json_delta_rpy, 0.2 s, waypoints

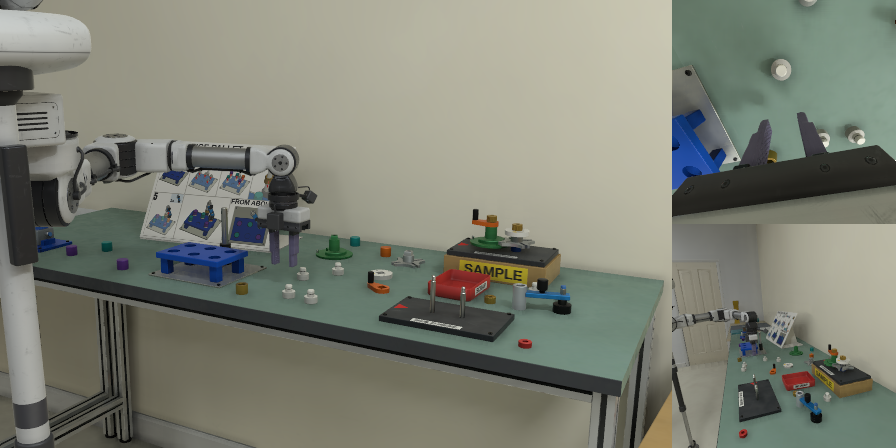R 769 -49 60, 0 0 -100, 22 -98 0, 36. Base. Camera -367 -1213 500, 73 65 -21, 66 -75 1

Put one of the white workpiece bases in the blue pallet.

{"arm": {"position": {"x": 22.7, "y": 0.9, "z": -0.4}}}
